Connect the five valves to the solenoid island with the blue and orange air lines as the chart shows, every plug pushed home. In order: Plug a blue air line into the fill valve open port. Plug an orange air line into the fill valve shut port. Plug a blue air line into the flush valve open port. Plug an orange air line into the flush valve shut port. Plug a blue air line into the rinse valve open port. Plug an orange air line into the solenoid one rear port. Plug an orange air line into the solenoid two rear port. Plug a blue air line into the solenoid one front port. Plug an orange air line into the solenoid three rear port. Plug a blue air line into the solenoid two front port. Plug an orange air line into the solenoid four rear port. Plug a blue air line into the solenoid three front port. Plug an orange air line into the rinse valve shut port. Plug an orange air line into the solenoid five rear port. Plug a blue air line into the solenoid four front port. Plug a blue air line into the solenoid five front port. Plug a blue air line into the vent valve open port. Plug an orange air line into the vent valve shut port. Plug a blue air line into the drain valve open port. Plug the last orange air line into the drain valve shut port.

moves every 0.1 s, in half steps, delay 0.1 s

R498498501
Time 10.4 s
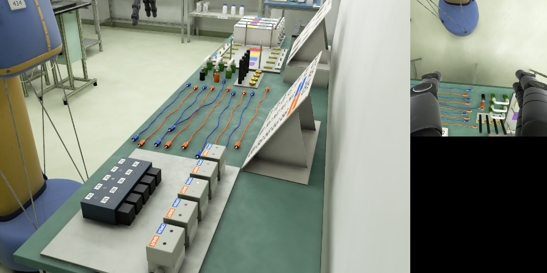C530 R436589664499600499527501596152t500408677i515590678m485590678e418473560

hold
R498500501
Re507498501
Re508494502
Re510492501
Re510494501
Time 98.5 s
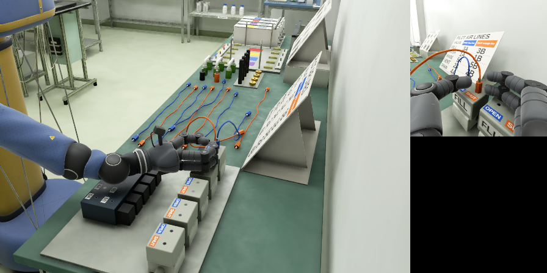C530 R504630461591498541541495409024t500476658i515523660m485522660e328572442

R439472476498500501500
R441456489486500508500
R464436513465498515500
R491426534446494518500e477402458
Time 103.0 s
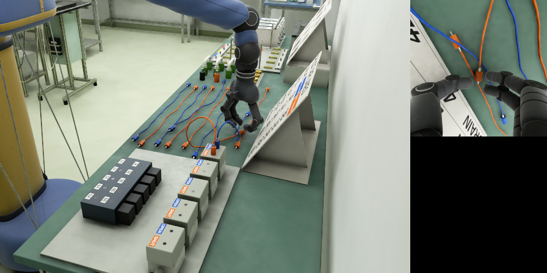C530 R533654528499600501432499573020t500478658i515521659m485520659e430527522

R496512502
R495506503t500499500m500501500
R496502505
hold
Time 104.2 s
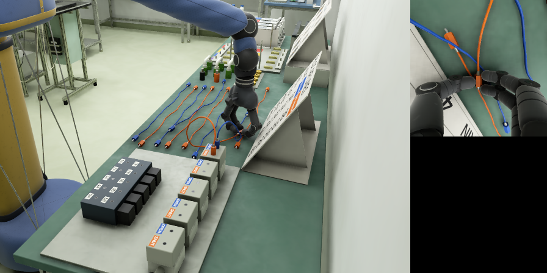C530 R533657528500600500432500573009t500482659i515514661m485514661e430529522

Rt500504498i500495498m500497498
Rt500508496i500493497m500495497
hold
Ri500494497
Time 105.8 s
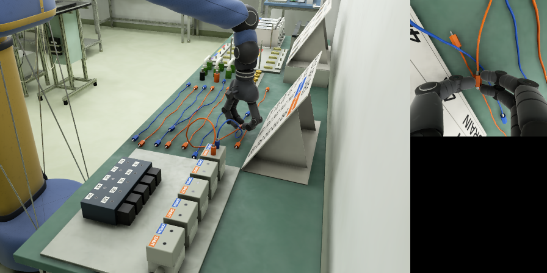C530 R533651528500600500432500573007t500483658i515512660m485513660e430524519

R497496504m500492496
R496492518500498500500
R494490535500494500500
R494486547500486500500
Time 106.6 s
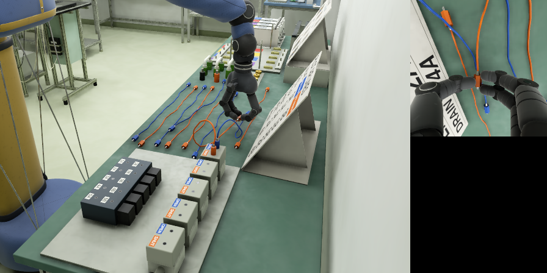C530 R533648543500600500418500557007t500483658i515512660m485513660e432519523

R495496550500468500500
R496498552500466500500
R497500554500468500500
R497502557500470500500
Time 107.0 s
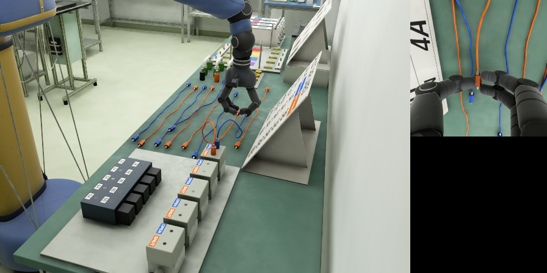C530 R533649553500600500407500536007t500483658i515512660m485513660e433517529

R497504561500472500500
R498508563499480498500
R498510558499490498500
R493518542500496500500
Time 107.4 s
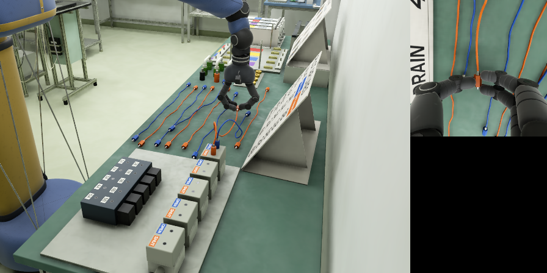C530 R533651566500600500402500521007t500483658i515512660m485513660e435518537

R494524522
R493522504
R492516493
R493508490
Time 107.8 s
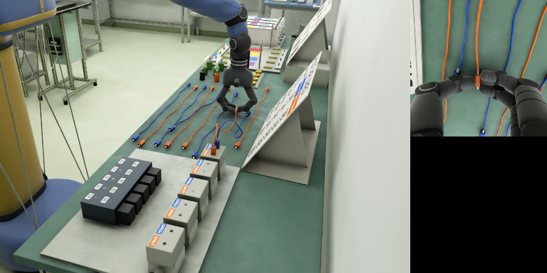C530 R532656568500600500402500521007t500483658i515512660m485513660e435522538

R494504497t500506497i500494497m500494497
Rt500502499i500498499m500498499
R496502502t500499500i500501500m500501500
Rt500498500i500502500m500502500
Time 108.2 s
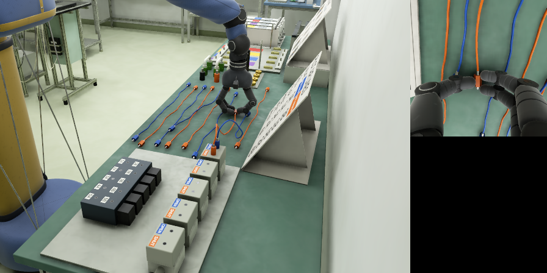C530 R532656567501600500402501520008t500483658i515513660m485513660e435522537

Rt500496500i500504500m500504500
Rt500495500i500505500m500505500
Rt500491501i500509500m500508500
Rt500491502i500507500m500506500
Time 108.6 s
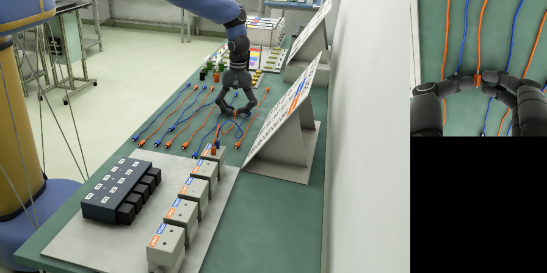C530 R532656567501600500402501521018t500478658i515518660m485519660e435522537

Rt500492502
hold
R498498501
R496488502
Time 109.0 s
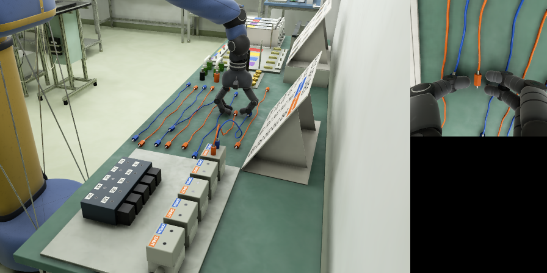C530 R532656567501600500402501521028t500472659i515523661m485522660e435522537

R496474502t500500501
R498456501t500503500
R498446501t500505499
R496448502
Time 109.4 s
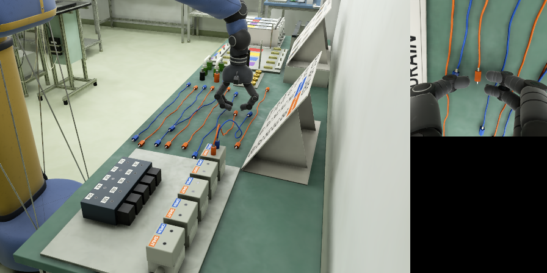C530 R532649567500600500402500520027t500474659i515523661m485522660e435516535

R496458502
R497476504
R499490503
hold
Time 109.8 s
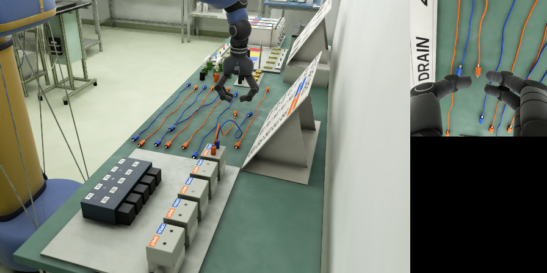C530 R531643567500600500402500521025t500476659i515523661m485522660e435512534

hold
R494480497500502500500
R490460490500508500500
R488440482500522500500
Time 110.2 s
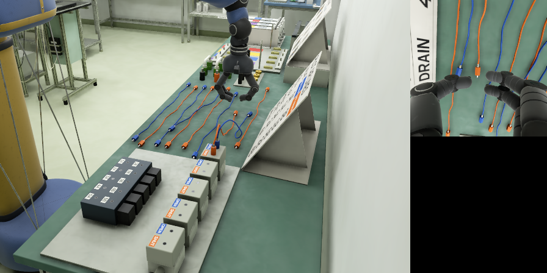C530 R531640566500600500403500523024t500476659i515523661m485522660e434510531

R487428475500540500500
R483418468500560500500e488466457
R475418459501574502500
R471430447501582502500
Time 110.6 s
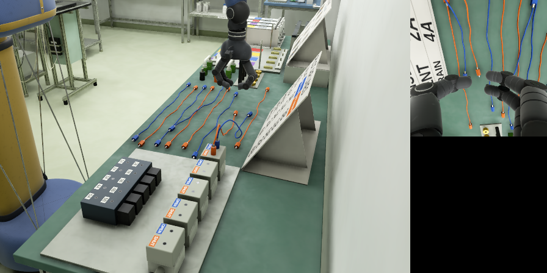C530 R527624559501600500420501560025t500476659i515523661m485522660e430501518

R467448439501586502500
R465470432501588502500
R464484431501588502500
R464496433502588504500e474520444
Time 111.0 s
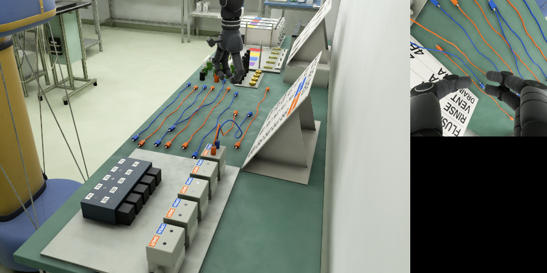C530 R520616544501600500473500596025t500476659i515523661m485522660e423502500

R466502437501588502500e475508450
R467506440501588502500e475506454
R467510439499588503500e476508456
R467510436501588502500e474496457
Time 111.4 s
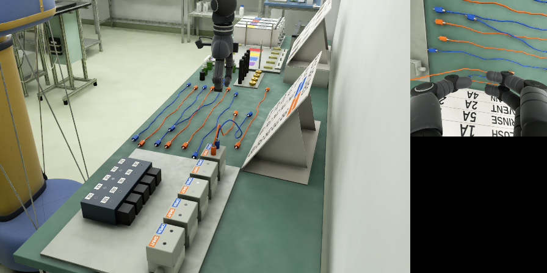C530 R513618530500600500538500592025t500476659i515523661m485522660e416503488

R467510436500590500500e474486462
R464518433500590500500e473484462
R462522434500590500500e470508457
R464520431500588500500e466526450
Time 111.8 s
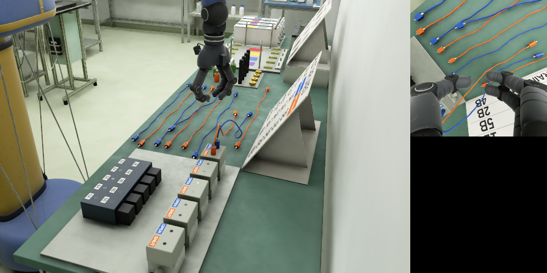C530 R506622516500600500587500549025t500476659i515523661m485522660e409500478

R463530427501586502500e466544450
R463544431501580502500e468552458
R466552437500572500500e468556463
R473556451499548498500e477548474
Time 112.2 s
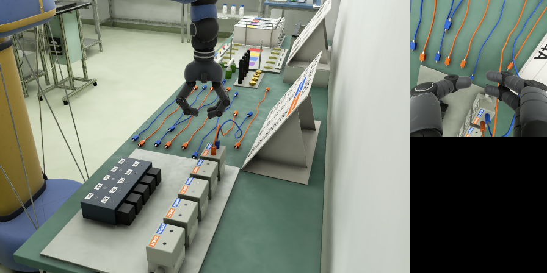C530 R498631501499600500600501491025t500476659i515523661m485522660e401509468

R480560463499524498500
R486548478
R491530487
R495516496500500500500
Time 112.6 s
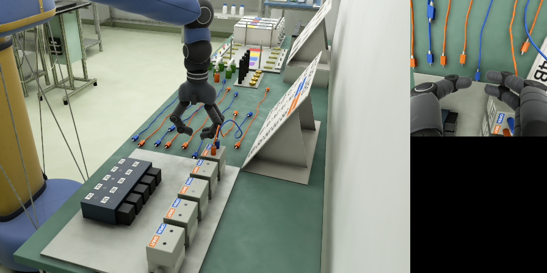C530 R495642494500600500598500480025t500476659i515523661m485522660e398515465

R497508499
R496502502
R496500502
hold
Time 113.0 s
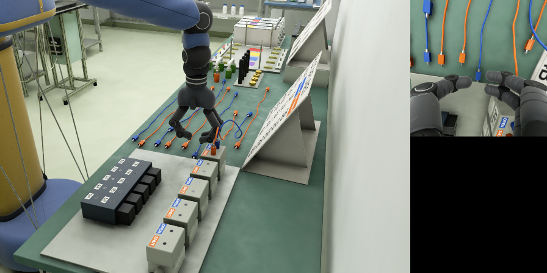C530 R495644494500600500598500480025t500476659i515523661m485522660e397517465

hold
R496518502i500499500m500499500
R496538502499502498500t500502499i500497499m500497499
R496548502t500501499i500498499m500499499
R498540501t500501500i500499500m500499500
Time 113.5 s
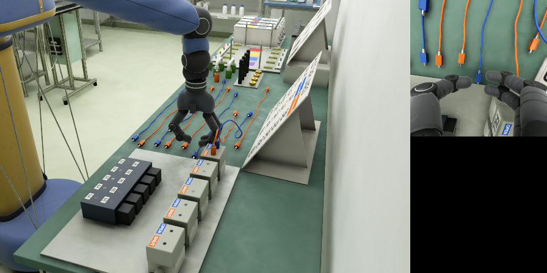C530 R494650494500600500598500479022t500477658i515521660m485521660e398521466

R496530502i500501500m500501500e511520512
R496520502
R499508503
R498504501
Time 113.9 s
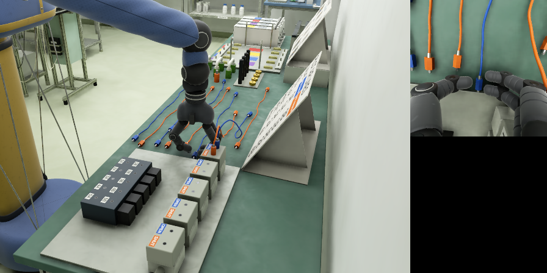C530 R494656494500600500598500479022t500477658i515522660m485521660e399524467

hold
R498498501
Rt500504500i500496500m500496500
Rt500505500i500495500
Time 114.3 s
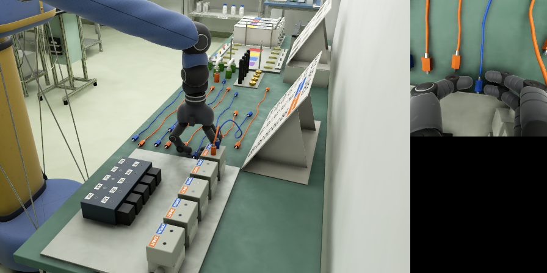C530 R494657494500600500598500479021t500478658i515521660m485521660e399524467

Ri500495500m500496500
Rt500503500i500495500m500495500
Rt500503500i500495500
Rt500503500i500495500m500495500
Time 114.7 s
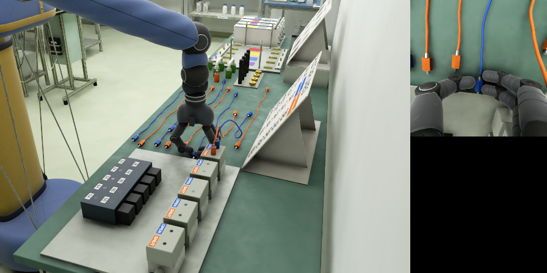C530 R494657494500600500598499479010t500483659i515515660m485515660e398524467

Rt500503500i500495500m500495500
Rt500504500i500495500m500495500
Rt500499500i500495500m500501500
Ri500495500
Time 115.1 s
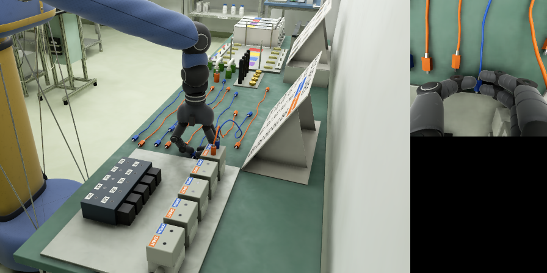C530 R495657494501600500598499479005t500484659i515510661m485513661e399524467

Ri500494499
Ri500494500
Rt500507496i500495496m500494497
Rt500511494i500494495m500492496
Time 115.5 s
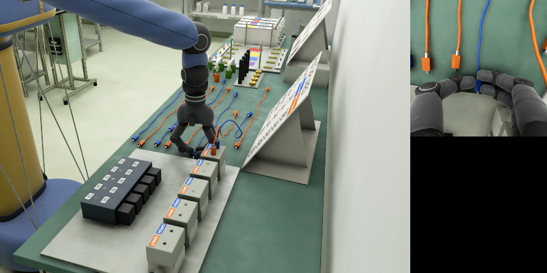C530 R494657494500600500598499479005t500483659i515506661m485514660e399524467

Rt500509495m500493497
R499490503t500509496i500494496
R499484503i500493496m500493497
R499474503t500510495
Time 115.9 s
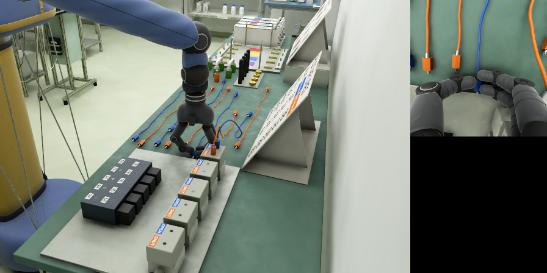C530 R495656494501600500598499479003t500484659i515507661m485513660e398523467

R497470504i500492495m500492496
R497474504
R497482504t500511494i500491495m500491496
R499488503
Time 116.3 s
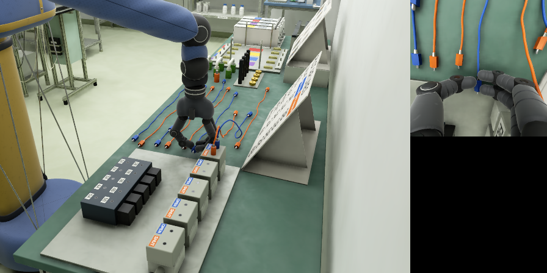C530 R494651494501600500598499479003t500485659i515507661m485513660e398521466

R499492503t500512493i500490494m500490495
R499494503
Rt500513492i500489493m500489494
hold
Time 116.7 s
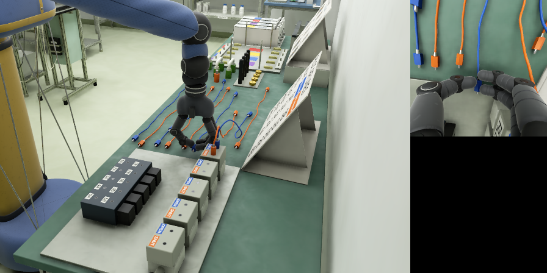C530 R495650494500600500598499479003t500485659i515508661m485513660e398521466

hold
R497474499t500514492i500488493m500488494
R500446496501502497500
R500418491503504496500t500515491i500487492m500487493e485462481
R497406486503506496500e481454478
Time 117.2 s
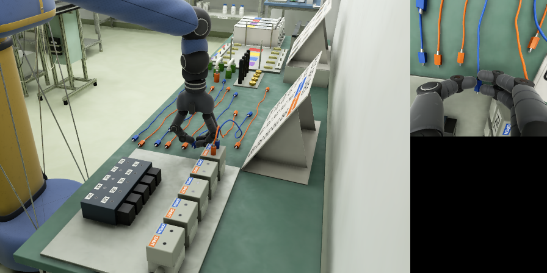C530 R495643493502600500598498478003t500485659i515507661m485513660e395515462

R500392475506512490500t500516490i500486491m500486493e463454461
R501390465509520484500e441460446
R502404444516528475500t500517489i500485491m500485492
R501426431522532470500
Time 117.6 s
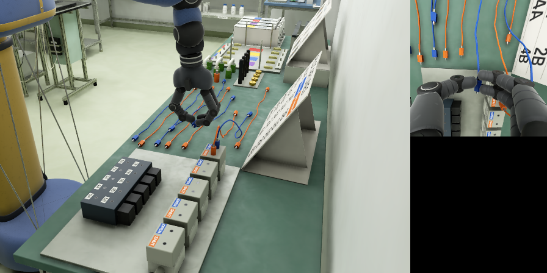C530 R495621486512599504594490467003t500485659i515507661m485513661e381506450

R500452420527538467500t500518488i500484490
R502468419534542466500t500519488m500484491
R504480423539542463500e372552436
R502486428541540462500e377554446
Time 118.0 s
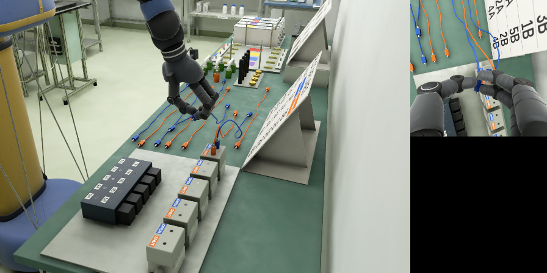C530 R497612470538591517576480439002t500485659i515507661m485513661e355513435

R500494434545536462500
R501502438547532461500
R501508443545526462500
R501512452544520460500e425562488
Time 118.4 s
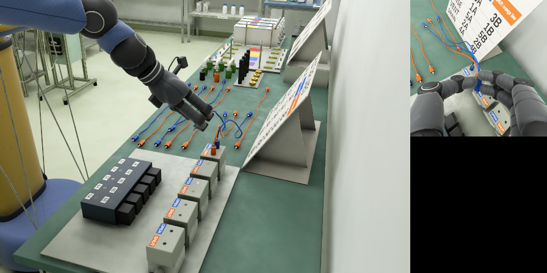C530 R498611456565570529553486416002t500485659i515507661m485513661e332525429

R503520464539514458500e448562496
R505524477534510459500e469572506
R509530488531506456500
R513536500528502455500
